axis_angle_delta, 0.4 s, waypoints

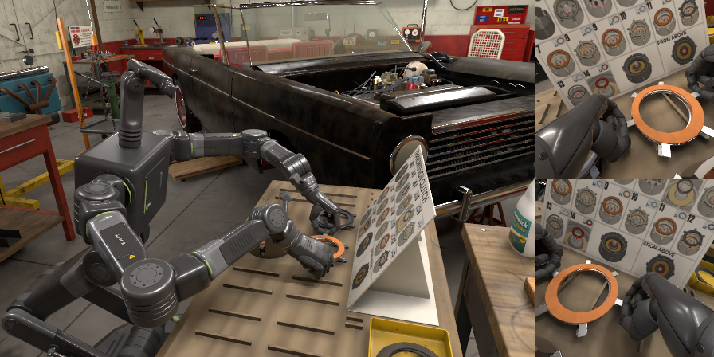R 607 -167 18, 5 34 -94, 99 -17 0, 0, tips 17 42 106, 19 52 107, 7 44 68, -10 41 61, -21 40 55. L 633 -7 19, -5 -34 -94, -99 16 0, 0, tips 17 -42 106, 19 -50 107, 7 -43 69, -10 -41 61, -21 -41 55. Base. Camera 589 -1014 642, -11 91 -40, 99 11 -3

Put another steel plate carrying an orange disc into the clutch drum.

right position: 0.0 0.2 0.4; rotation: 0.09 -0.18 0.98 0.2; thumb: 0.1 0.1 -0.1; index: 0.0 0.0 0.0; middle: 0.0 0.0 0.1; ring: 0.0 -0.1 0.1; little: 0.0 0.0 0.1
left position: -0.2 -0.3 0.3; rotation: -0.11 0.01 -0.99 0.2; thumb: 0.1 -0.1 -0.1; index: 0.0 0.1 -0.1; middle: 0.0 0.0 0.0; ring: 0.0 0.0 0.0; little: 0.0 0.0 0.0
base: 0.0 0.0 0.0
